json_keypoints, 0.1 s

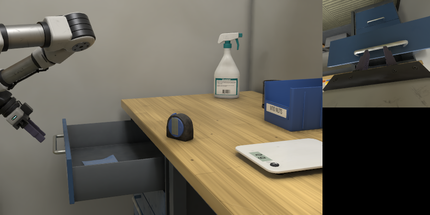R 451 308 134, 65 0 -76, 0 100 0, 40. Camera 515 -952 476, 26 94 -21, 96 -27 -2
{"arm": {"points": [372.8, 307.8, 225.0, 450.8, 277.4, 133.9, 451.1, 337.7, 133.9]}}

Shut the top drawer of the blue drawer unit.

{"arm": {"points": [371.0, 314.7, 186.2, 448.9, 284.1, 95.0, 449.0, 344.4, 94.9]}}
